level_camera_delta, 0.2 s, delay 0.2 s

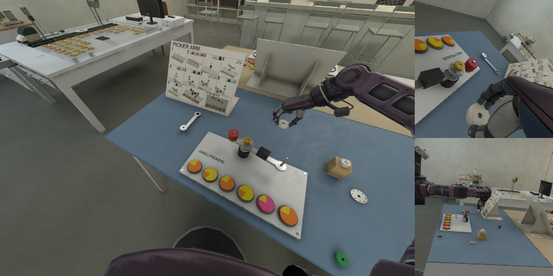R 280 358 364, 0 100 1, -93 0 38, 31, tips 13 16 104, 21 59 105, 5 60 105, -8 35 48, -18 35 43. Base. Camera 512, 0 78 63, 100 0 0

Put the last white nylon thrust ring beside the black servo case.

R484485403499452500485t501519496i499491498m500490497r499501499l500499500 B500500500
